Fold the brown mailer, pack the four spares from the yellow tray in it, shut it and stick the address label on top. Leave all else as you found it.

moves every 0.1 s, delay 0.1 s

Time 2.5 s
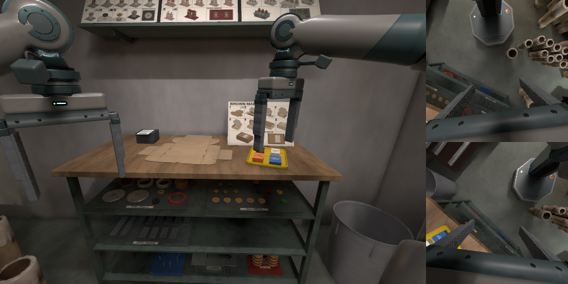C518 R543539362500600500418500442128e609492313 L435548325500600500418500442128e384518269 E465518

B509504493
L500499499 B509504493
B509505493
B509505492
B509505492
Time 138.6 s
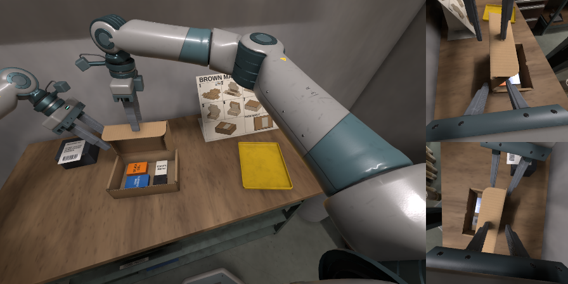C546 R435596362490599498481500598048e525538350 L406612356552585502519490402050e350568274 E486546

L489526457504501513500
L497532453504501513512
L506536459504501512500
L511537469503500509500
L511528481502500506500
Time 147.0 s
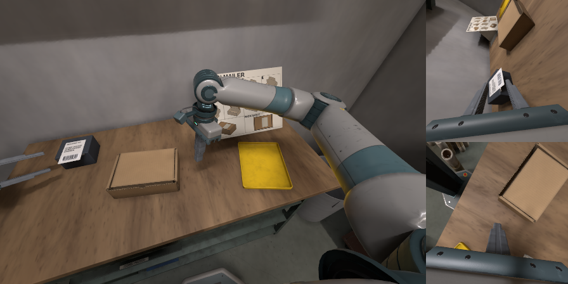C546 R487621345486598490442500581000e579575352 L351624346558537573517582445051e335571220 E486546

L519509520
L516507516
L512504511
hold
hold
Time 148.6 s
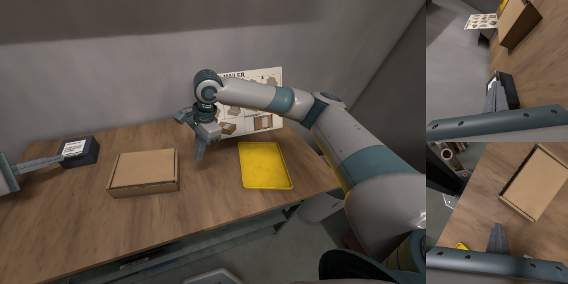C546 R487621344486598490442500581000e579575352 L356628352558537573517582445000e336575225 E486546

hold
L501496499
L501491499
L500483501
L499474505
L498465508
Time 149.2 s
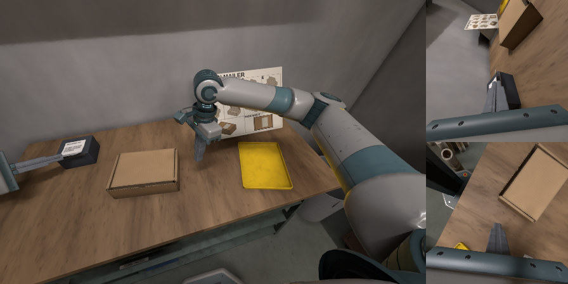C546 R487621344486598490442500581000e579575352 L356625353558537573517582445000e336573224 E486546

L498458510
L499455508
L500455504
L512464499
L533477494501502500500e498488493
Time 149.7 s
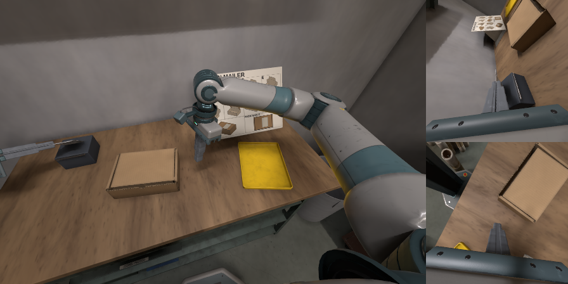C546 R487621344486598490442500581000e579575352 L355611356558537572517582445000e335569225 E486546

L554491491501503500500
L565498489501504500500
L569501489500504500500
L570500488500505500500
L569499488500505500500
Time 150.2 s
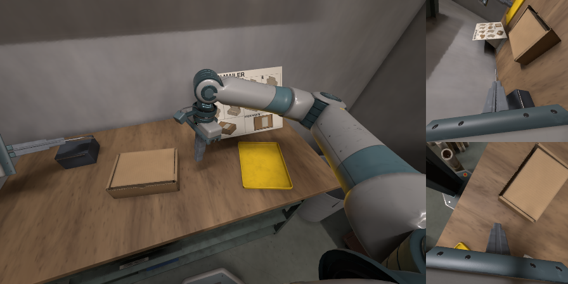C546 R487621344486598490442500581000e579575352 L373606353560537571515582445000e335566221 E486546

L568499487500505500500
L567499488500504500500
L566499489500504500500
L567499490500504500500e501499519
L569499489501505500500e501498522
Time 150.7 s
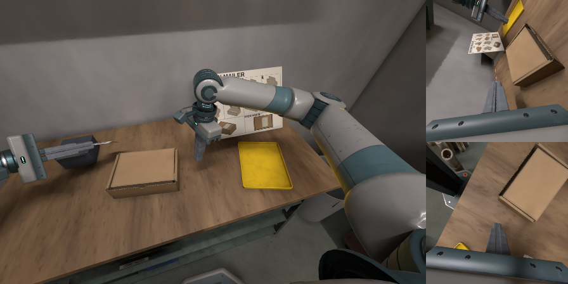C546 R487621344486598490442500581000e579575352 L399607349564537567511582444000e335566223 E486546

R491497504501500499500 L570499488501505500500
R473493513502500497500 L569501487500505500500
R460490519503500496500 L561502489
R458489520503500496500 L547504491
R463490518503500497500 L536504493
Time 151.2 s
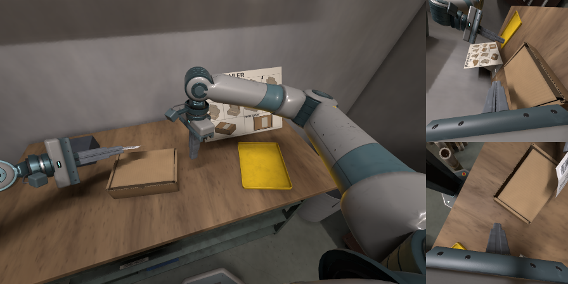C546 R480620348488599491442500581000e570573354 L425608345568537564508582444000e335564232 E486546

R468491516503500497500 L531504493
R464490519504500497500 L525503494
R455489524504500496500 L517502497
R458490523504500496500
R471493515
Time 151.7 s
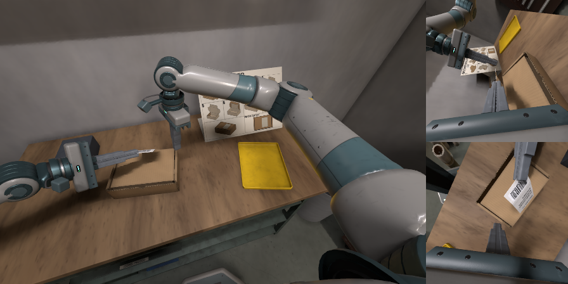C546 R463616357494600495442500581000e547566355 L437610343568537563507582443000e336565239 E486546

hold
hold
hold
hold
hold
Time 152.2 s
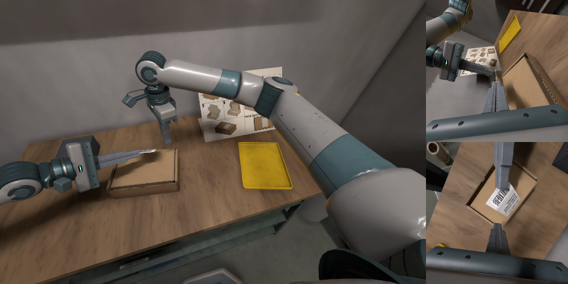C546 R458615359496600497442500581000e543565355 L437610343568537563508582443000e336565239 E486546

L501499499
L502501498
L503508496
R499500499 L504516492
R486504497 L504521487
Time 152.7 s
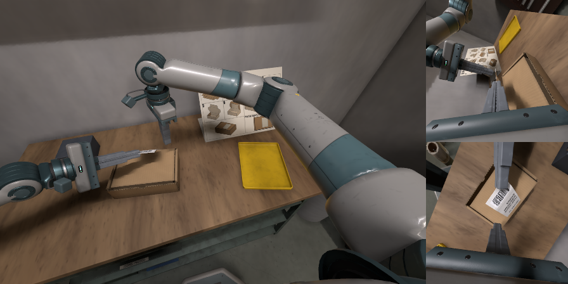C546 R458615359496600497442500581000e543565355 L437611343568537563508582443000e336565239 E486546

R471509495 L504523484
R459516493 L504524482
R456521492e457505490 L504525483
R462526492e464508490 L504524486
R472528493e473512491 L504521490
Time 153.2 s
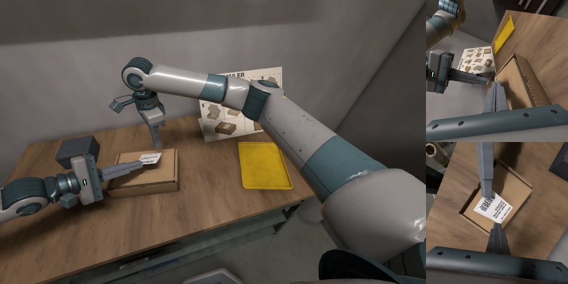C546 R447619358496600497442501581000e533566353 L438620338568537563508582443000e337572235 E486546

R484529495 L504515493
R493528497 L504509496
R498525498 L503505497
R500519498
R501512498
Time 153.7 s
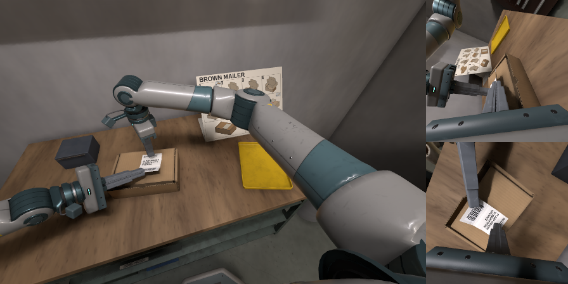C546 R439630356496600497442500581000e526571350 L439626335568537563508582443000e337577233 E486546

L502499499500500500514
R501505499 L502499499500500500509
hold
hold
L500499498
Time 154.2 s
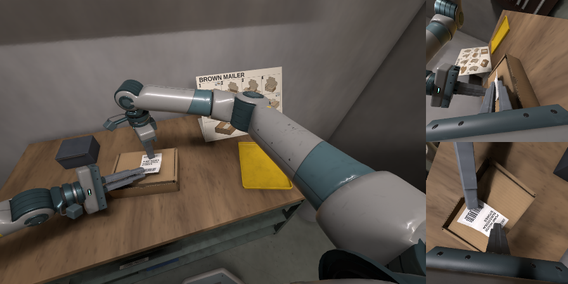C546 R439632356496600498442499581000e526573350 L439626335568537563508582443009e337577234 E486546

L494495493
L488492488
L485489485
L486489485
L487490486
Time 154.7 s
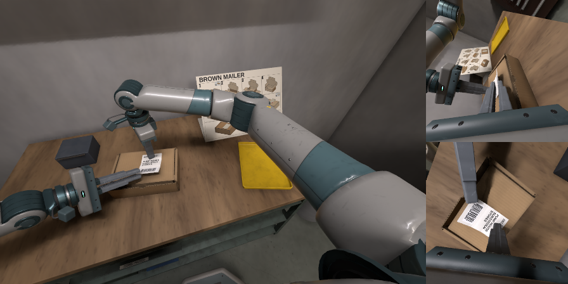C546 R439632357496600498442499581000e526573350 L435624332568537563508582443009e335568230 E486546

L488491487
L488490487
R501504499 L487490488500500500521
R501502499 L486490492500498500500
R501499499 L486490497500496500500
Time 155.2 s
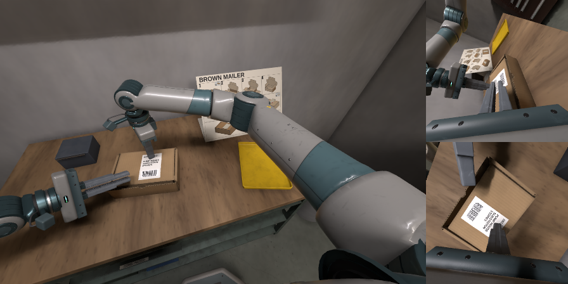C546 R439632357496600498442500581000e526573350 L429620327568537563508582444028e334555227 E486546

R500497499 L486489501500494500500
R500494499e498500499 L486488503500493500500e500515476
R500491499e498496500 L486488504500492500500e500519475
R501490499e499494501 L484488504500492500520e502519475
R502492494 L483487505500491500500
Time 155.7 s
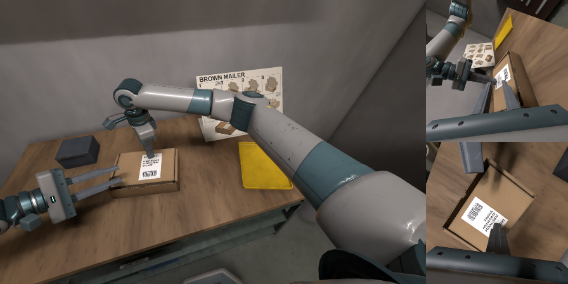C546 R439631356496600497442500581000e526572350 L424616327564537568512582444030e334558219 E486546

R503495487 L481486506500490500500
R504498480 L480486507500490500500
R504499477 L479485508500489500500
R504500475 L478484508501489500520
R503505480 L471480510501486500500
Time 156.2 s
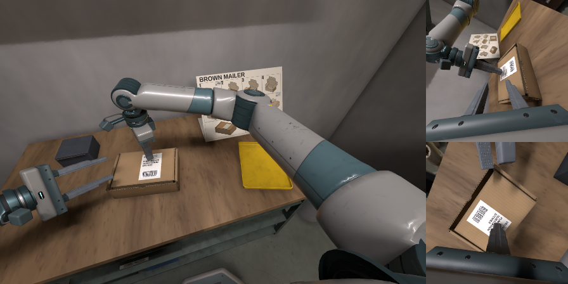C546 R440629351496600498442500581000e527572350 L415611331554537576520582446064e335562210 E486546

R503513487 L463474513501482500500
R502514494 L466475512500483500500
L477482508
R501498499
R502491499
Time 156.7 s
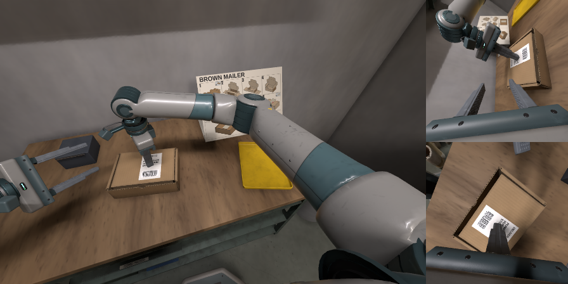C546 R440632347496600497442500581000e527575350 L404604335539537584530582451070e335560207 E486546

R503489486
R505490469
R506500464
R505511474e500509498
R503514487
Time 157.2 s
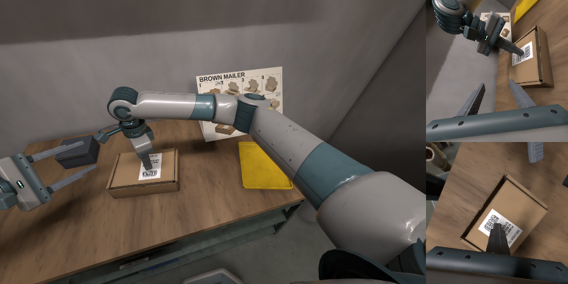C546 R441630339496600498442499581000e528576350 L403603335538537585530582451070e335559206 E486546

hold
R501498498
R502489498499500500515
R505470499 L501499499
R510450500500500500528
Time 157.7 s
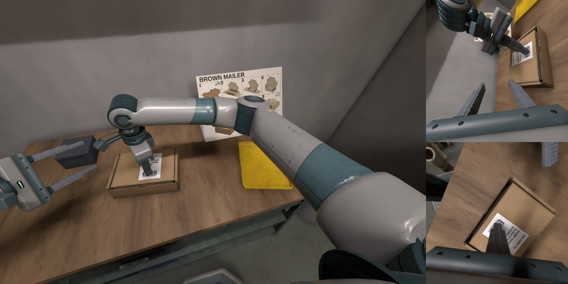C546 R441632337496600497442500581002e528576350 L403603335538537585530582451070e335559206 E486546

R525446505
R543456512500500500513e537472513
R559469518e554477514
R568478521499500500514e566477513
R572482522e570480509
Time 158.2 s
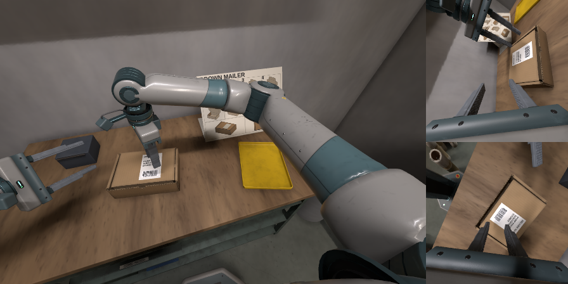C546 R452616340495600498442499581043e538566354 L403603335538537585530582451070e335559206 E486546

R574484522500500500513e571484505
R574484521e572487501
R573485519e571487497
R558488515e554486496
R536493508499500499500 Le500501502
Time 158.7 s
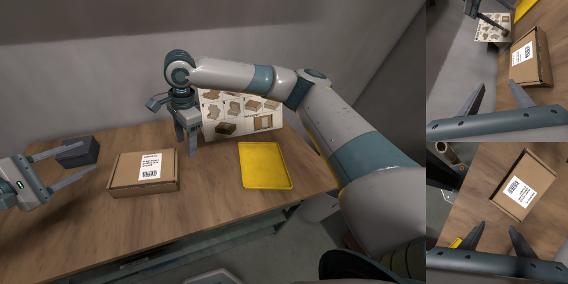C546 R480609349495600498442499581070e566560356 L403603335538537585530582451070e335559206 E486546

R517497503
hold
hold
hold
hold
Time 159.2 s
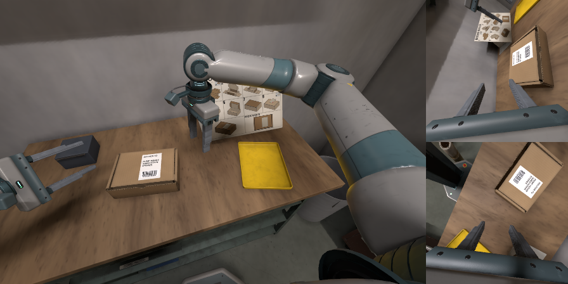C546 R488608351496600497442500581070e575556355 L402603335538537585530582451070e335559206 E486546

hold
L502499499
R502499500 L502499498
hold
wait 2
L502500499
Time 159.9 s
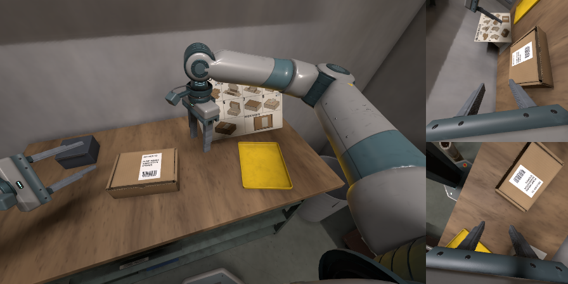C546 R489608352496600497442500581070e575556355 L403603335538537585530582451070e335559206 E486546

hold
hold
hold
hold
hold
hold
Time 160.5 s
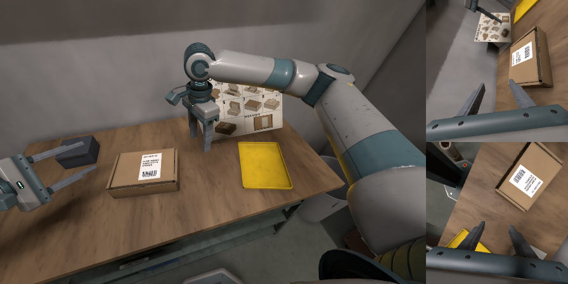C546 R489608352496600497442500581070e575556355 L403603335538537585530582451070e335559206 E486546

hold
hold
hold
hold
hold
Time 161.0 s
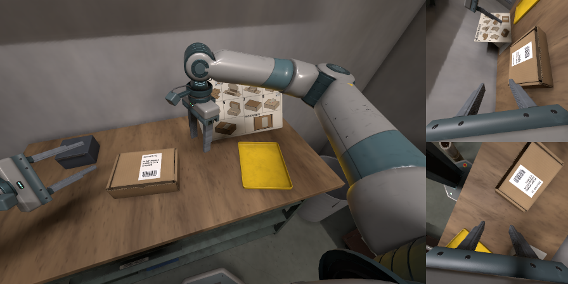C546 R489608352496600497442500581070e575556355 L403603335538537585530582451070e335559206 E486546

done
